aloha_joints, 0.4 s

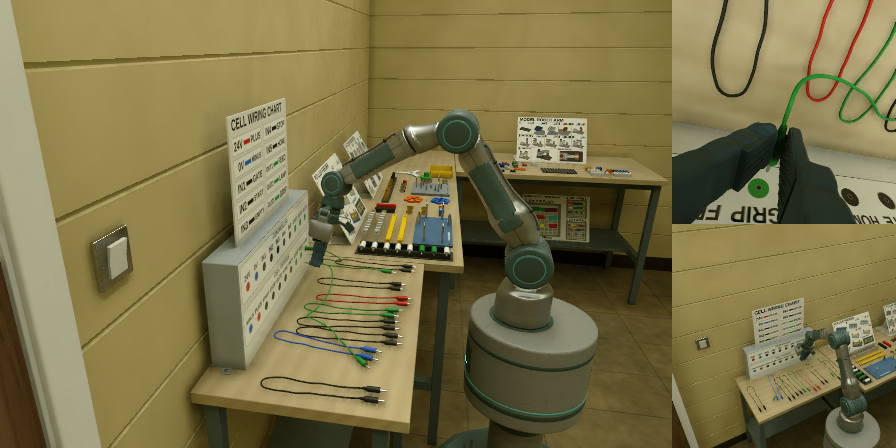R joints -1 26 97 16 46 -17, 634 66 92, 20 21 -96, -15 97 18, 8. Torso joints 28. Base. Camera 125 1365 716, 30 -89 -34, -95 -32 0
[-0.025, 0.456, 1.687, 0.288, 0.801, -0.291, 0.09, 0.028, 0.000, 0.000, 0.000]

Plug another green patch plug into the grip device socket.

[-0.029, 0.483, 1.648, 0.276, 0.801, -0.273, 0.05, 0.028, 0.000, 0.000, 0.000]
